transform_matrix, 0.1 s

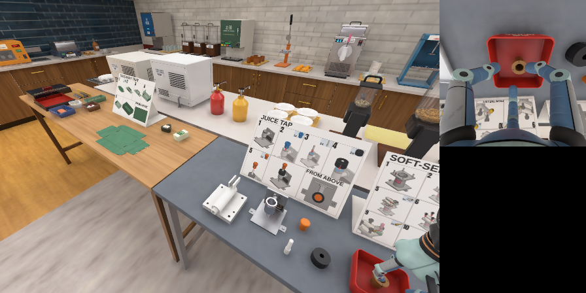R 477 67 77, 0 0 -100, 35 94 0, 50, tips 0 -33 146, 28 17 146, -28 17 146. Base. Camera 39 271 621, 58 56 -59, 69 -72 0
matrix: -0.935 0.354 0.002 0.477 0.354 0.935 0.001 0.067 -0.001 0.002 -1.000 0.077; gripper: 0.050; thumb: 0.000 -0.033 0.146; index: 0.028 0.017 0.146; middle: -0.028 0.017 0.146
base: 0.000 0.000 0.000

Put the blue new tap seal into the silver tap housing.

matrix: -0.935 0.355 -0.001 0.485 0.355 0.935 0.001 0.017 0.001 0.001 -1.000 0.092; gripper: 0.052; thumb: 0.000 -0.034 0.146; index: 0.030 0.017 0.146; middle: -0.030 0.018 0.146
